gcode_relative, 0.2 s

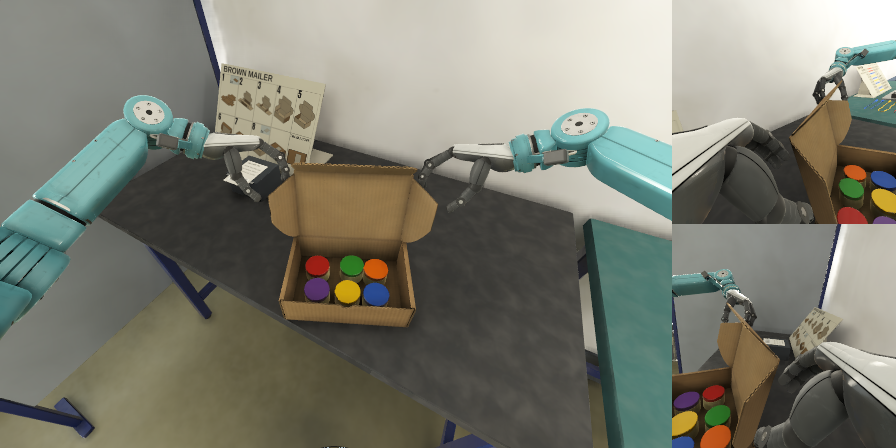R 568 -163 1035, -29 52 -80, 71 68 19, 57, tips 15 10 124, 21 83 125, 4 83 125. L 569 170 1037, -29 -53 -80, -71 67 -19, 57, tips 15 -11 124, 21 -83 125, 4 -83 125. Base. Head 4 46. Camera 144 6 1375, 69 5 -72, 7 -100 0

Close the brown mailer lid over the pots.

T1 G91 G1 X6.4 Y21.3 Z-2.7 A2.2 B1.4 C2.2 S57.1
T2 G91 G1 X5.3 Y-21.4 Z-2.5 A-2.0 B1.3 C-2.0 S57.2
